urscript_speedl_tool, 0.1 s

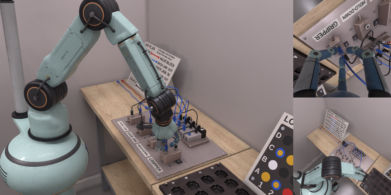R 66 671 949, 9 93 35, 55 -34 76, 26, tips 0 -21 146, 18 11 146, -18 11 147. Camera 755, -1 44 90, 100 2 0

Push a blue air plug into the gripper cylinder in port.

speedl(in_tool([0.001, 0.004, 0.011, 0.36, -0.12, 0.22]), a=5)
rq_move(209)
set_thumb([0.000, 0.000, 0.000])
set_index([0.000, 0.000, 0.000])
set_middle([0.000, 0.000, 0.000])
